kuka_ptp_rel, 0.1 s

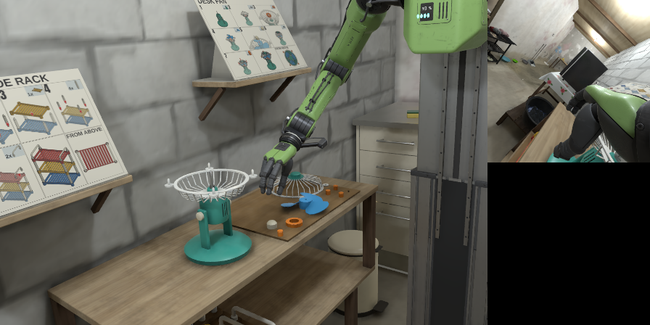R joints -38 41 107 -8 27, 348 -327 203, 39 -6 -92, 90 25 37, 70, tips 15 4 125, 23 89 126, 6 89 125, -10 40 66. Torso joints 942. Base. Camera 1187 446 613, -66 -70 -27, -71 70 -7

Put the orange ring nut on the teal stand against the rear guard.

PTP_REL {A1 -1.57, A2 -0.11, A3 -2.09, A4 0.35, A5 0.20}
